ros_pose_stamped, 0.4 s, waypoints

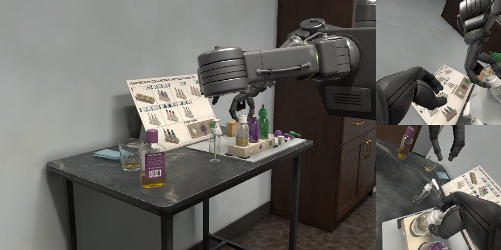R 442 11 140, -1 -1 -100, 80 60 -2, 26, tips 13 21 104, 20 59 105, 5 59 105, -8 35 48, -18 35 43. L 474 138 222, 48 -43 -77, -57 51 -64, 14, tips 13 -26 105, 17 -53 105, 4 -53 106, -11 -53 102, -23 -55 92. Base. Camera -310 1153 397, 65 -73 -20, -75 -66 -1
right_pose: {position: {x: 0.4419, y: 0.0108, z: 0.1403}, orientation: {x: -0.450, y: -0.893, z: 0.007, w: 0.004}}
right_gripper: {position: 0.0255}
right_thumb: {thumb_x: 0.0133, thumb_y: 0.0207, thumb_z: 0.1035}
right_index: {index_x: 0.0204, index_y: 0.0586, index_z: 0.1046}
right_middle: {middle_x: 0.0049, middle_y: 0.0591, middle_z: 0.1045}
right_ring: {ring_x: -0.0082, ring_y: 0.0347, ring_z: 0.0479}
right_little: {little_x: -0.0181, little_y: 0.0347, little_z: 0.0431}
left_pose: {position: {x: 0.4739, y: 0.1377, z: 0.2224}, orientation: {x: -0.383, y: 0.859, z: -0.311, w: 0.141}}
left_gripper: {position: 0.0144}
left_thumb: {thumb_x: 0.0127, thumb_y: -0.0257, thumb_z: 0.1049}
left_index: {index_x: 0.0175, index_y: -0.0526, index_z: 0.1051}
left_middle: {middle_x: 0.0036, middle_y: -0.0529, middle_z: 0.1055}
left_ring: {ring_x: -0.0109, ring_y: -0.0526, ring_z: 0.1017}
left_little: {little_x: -0.0232, little_y: -0.0547, little_z: 0.0917}
base: {forward: 0.0000, left: 0.0000, turn_left: 0.000}

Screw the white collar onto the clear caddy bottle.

right_pose: {position: {x: 0.4439, y: 0.0113, z: 0.1378}, orientation: {x: -0.773, y: -0.634, z: 0.000, w: 0.001}}
right_gripper: {position: 0.0082}
right_thumb: {thumb_x: 0.0195, thumb_y: 0.0666, thumb_z: 0.0766}
right_index: {index_x: 0.0164, index_y: 0.0326, index_z: 0.0946}
right_middle: {middle_x: 0.0045, middle_y: 0.0353, middle_z: 0.0932}
right_ring: {ring_x: -0.0090, ring_y: 0.0354, ring_z: 0.0481}
right_little: {little_x: -0.0182, little_y: 0.0346, little_z: 0.0427}
left_pose: {position: {x: 0.4743, y: 0.1384, z: 0.2223}, orientation: {x: -0.383, y: 0.858, z: -0.312, w: 0.140}}
left_gripper: {position: 0.0142}
left_thumb: {thumb_x: 0.0126, thumb_y: -0.0258, thumb_z: 0.1049}
left_index: {index_x: 0.0175, index_y: -0.0525, index_z: 0.1051}
left_middle: {middle_x: 0.0036, middle_y: -0.0532, middle_z: 0.1049}
left_little: {little_x: -0.0233, little_y: -0.0551, little_z: 0.0917}
base: {forward: -0.0001, left: -0.0003, turn_left: 0.000}
